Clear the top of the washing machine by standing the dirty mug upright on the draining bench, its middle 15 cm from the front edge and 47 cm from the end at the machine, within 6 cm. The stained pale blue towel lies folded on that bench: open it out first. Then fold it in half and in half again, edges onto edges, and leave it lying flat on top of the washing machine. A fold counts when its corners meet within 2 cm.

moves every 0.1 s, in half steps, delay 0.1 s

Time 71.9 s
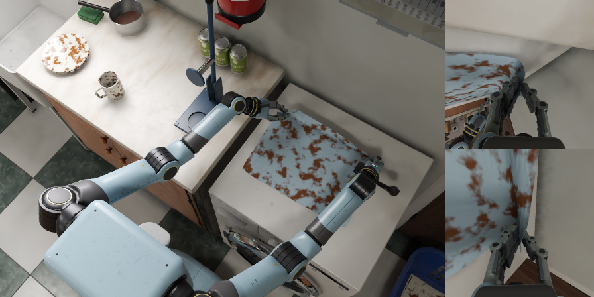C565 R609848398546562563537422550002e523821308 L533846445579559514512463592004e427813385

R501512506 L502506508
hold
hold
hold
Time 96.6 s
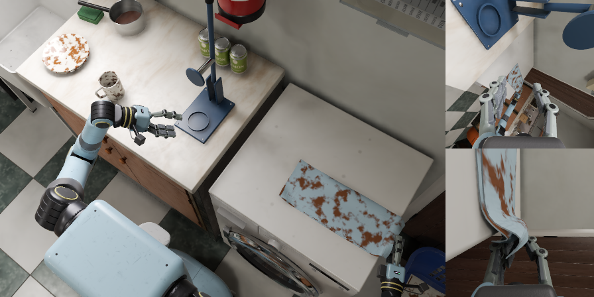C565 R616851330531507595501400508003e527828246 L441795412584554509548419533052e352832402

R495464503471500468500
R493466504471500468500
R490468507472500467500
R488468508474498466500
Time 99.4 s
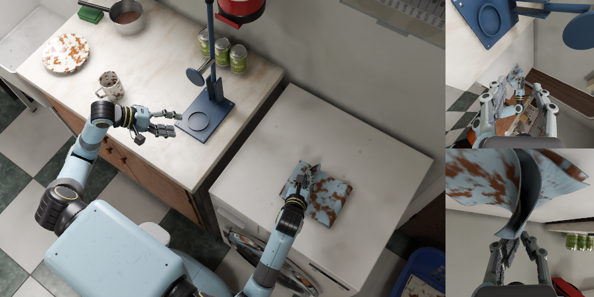C565 R544837382533548581406515530003e492855278 L441795412584554509548419533052e352832402

R480560510477482498500
R489556505475484499500
R496534502484490499500
hold
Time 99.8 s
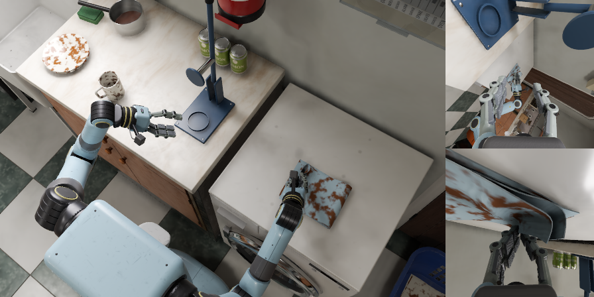C565 R541849384525560576403520515003e488856283 L441795412584554509548419533052e352832402

R499504498
hold
hold
hold
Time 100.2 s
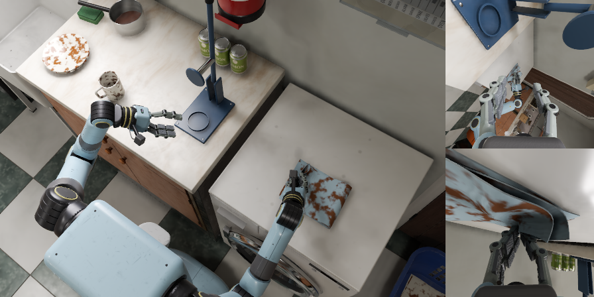C565 R541849384524560576403521515003e488856283 L441795412584554509548419533052e352832402

hold
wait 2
R492504506498498505500
R485502514497496508500
R482502518499494507500
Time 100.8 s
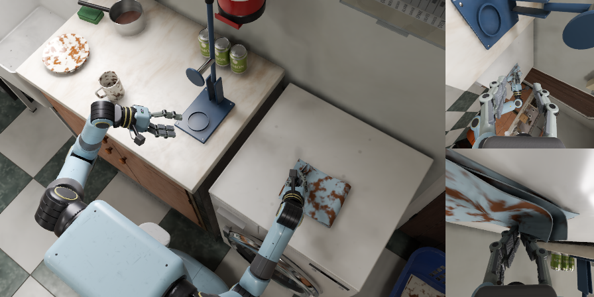C565 R540849385523561576403519513003e488855284 L441795411584554509548419533052e352832402

R484502517499494507500
R490500512
hold
hold
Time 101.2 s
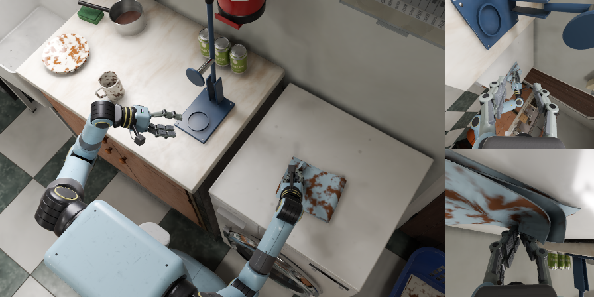C565 R537849388518563576402516510003e488855288 L441795412584554509548419533052e352832402

hold
hold
R508472494
R517444489503500501500
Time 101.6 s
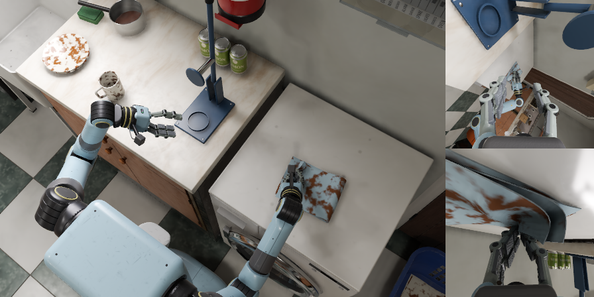C565 R537849388518563576402515510003e488855288 L441795412584554509548419533052e352832402

R524432486
R528436484499500498500
R533436481
R533442481500502496500
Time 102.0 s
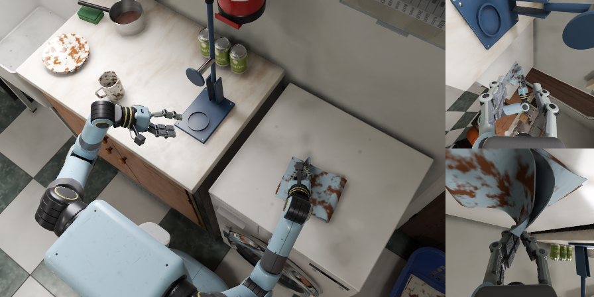C565 R542835385518562576402516510003e498851288 L441795412584554509548419533052e352832402

R524458486
R507476496
R485498510
R467518519502498504500
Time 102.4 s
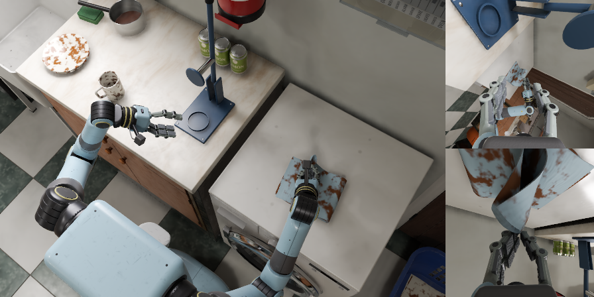C565 R546827383520562576402518511003e506847288 L441795412584554509548419533052e352832402

R462532521
R465540520500498504500
R469544518499496503500
R474544515499496503500
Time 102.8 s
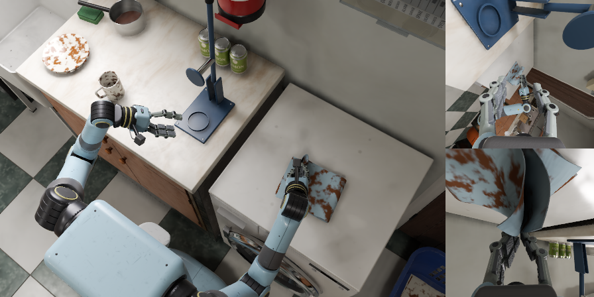C565 R538835387517562577402515510003e496850292 L441795412584554509548419533052e352832402

R479544512
R484542508499500503500
R489540505497498504500
R493538504496496504500
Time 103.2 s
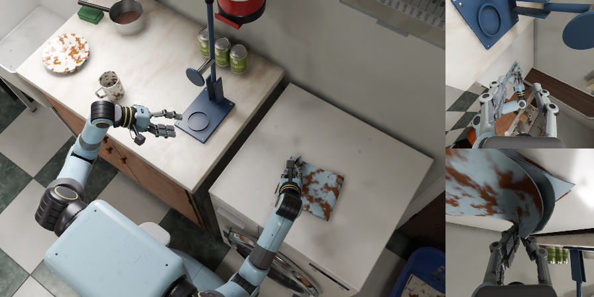C565 R534844390515563576401513509003e488853292 L441795412584554509548419533052e352832402

R496522502
hold
hold
hold
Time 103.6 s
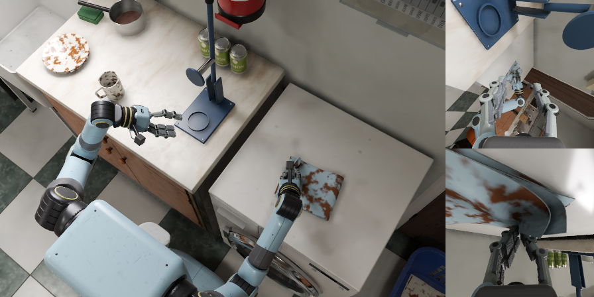C565 R534848390513564575401512507003e487854292 L441795412584554509548419533052e352832402

hold
hold
hold
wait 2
R498500501498500501510
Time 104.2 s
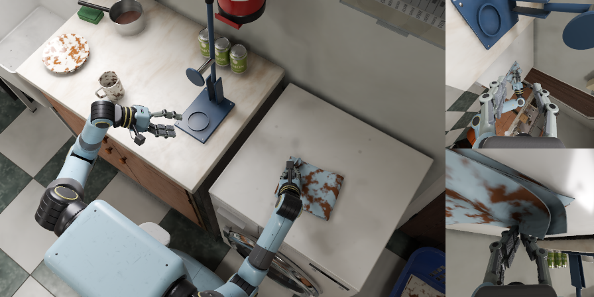C565 R534848390513564575401512507003e487854292 L441795412584554509548419533052e352832402

R498500501498500501513
hold
R498498501498498501500
R489496505498494505500
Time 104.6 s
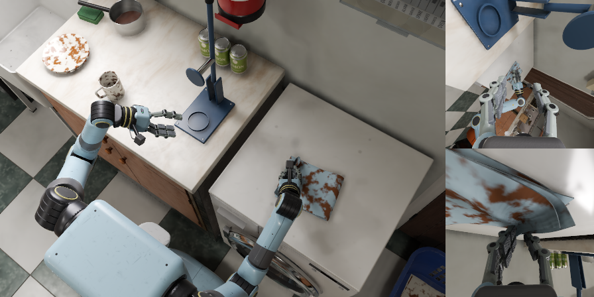C565 R534849391513565575401512507016e487854292 L441795412584554509548419533052e352832402

R477496512499492507504
R471496514497492508500
R469494513496492511504
R468486512496490511500
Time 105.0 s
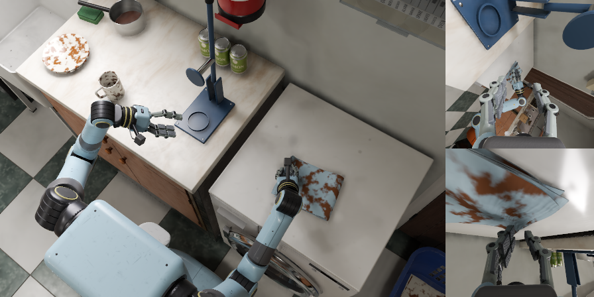C565 R530848393506567574400507502020e487853295 L441795412584554509548419533052e352832402

R469478509497490508505
R471468505498494505500
R475456504500496504510
R487442500504502498500
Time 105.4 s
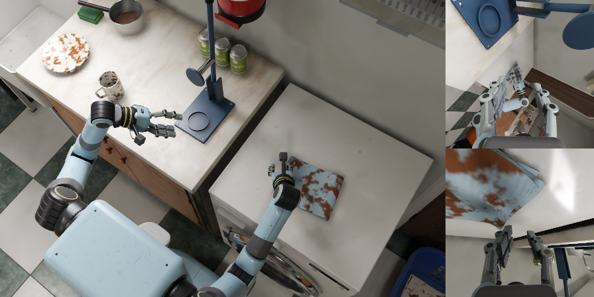C565 R523844395497568573400501496029e486851301 L441795412584554509548419533052e352832402

R503430496507508492515
R519416497507510487500
R531408496507510487517
R536404496509510487500
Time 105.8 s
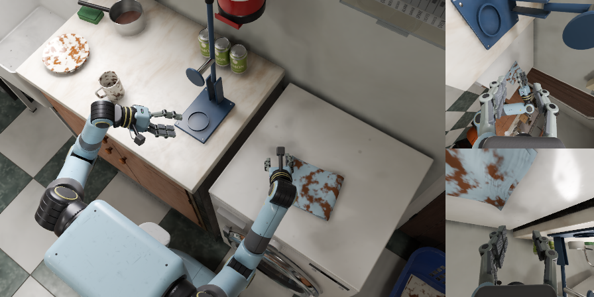C565 R523829394504565576400506500050e487848306 L441795412584554509548419533052e352832402

R535410494509508487500
R521442496
R508480498
hold
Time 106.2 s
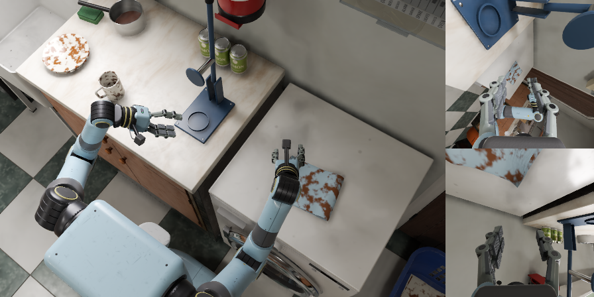C565 R529811393513561578401514506063e495842311 L441795412584554509548419533052e352832402

R499502498502500499500
R497500499
hold
hold
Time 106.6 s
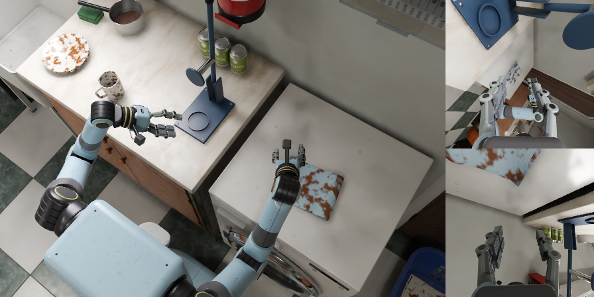C565 R529811393513560579401514506063e495842311 L441795412584554509548419533052e352832402

hold
hold
hold
hold
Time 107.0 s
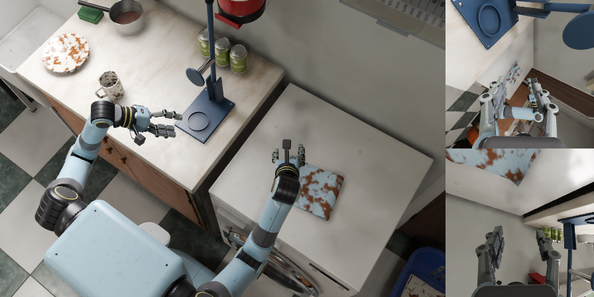C565 R529811393513560579401514506063e495842311 L441795412584554509548419533052e352832402

hold
hold
hold
hold
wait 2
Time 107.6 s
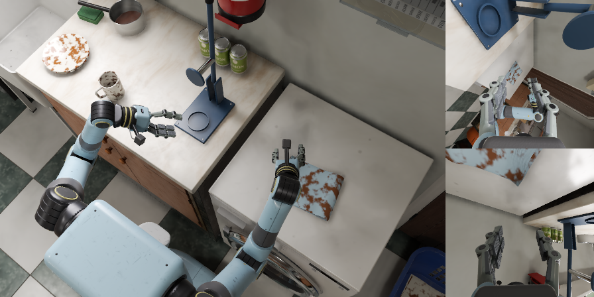C565 R529811393513560579401514506063e495842311 L441795412584554509548419533052e352832402

hold
hold
hold
hold
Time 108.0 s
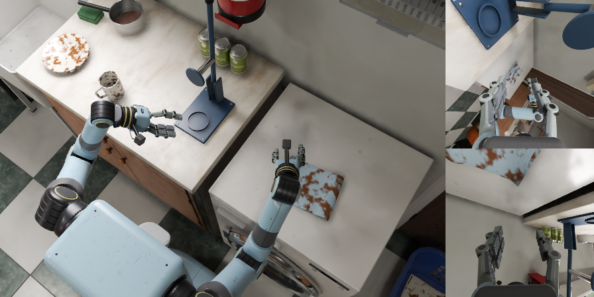C565 R529811393513560579401514506063e495842311 L441795412584554509548419533052e352832402

done
